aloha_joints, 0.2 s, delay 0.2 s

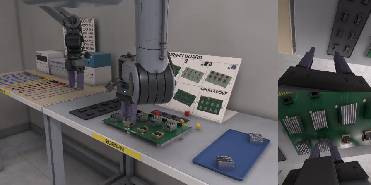R joints -6 9 -55 104 10 -93 45, 243 16 53, 0 0 -100, 0 -100 0, 33. L joints 76 80 -122 126 -51 -27 -53, 240 371 123, 0 0 -100, 0 -100 0, 60. Torso joints 629. Base. Camera -408 -631 403, 71 65 -26, 68 -74 1
[1.324, 1.397, -2.137, 2.197, -0.886, -0.471, -0.929, 0.64, -0.098, 0.155, -0.953, 1.811, 0.174, -1.624, 0.789, 0.35, 0.629, 0.000, 0.000, 0.000]

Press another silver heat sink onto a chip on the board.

[1.324, 1.398, -2.137, 2.197, -0.886, -0.471, -0.930, 0.64, -0.100, 0.149, -0.947, 1.790, 0.172, -1.605, 0.783, 0.00, 0.629, 0.000, 0.000, 0.000]
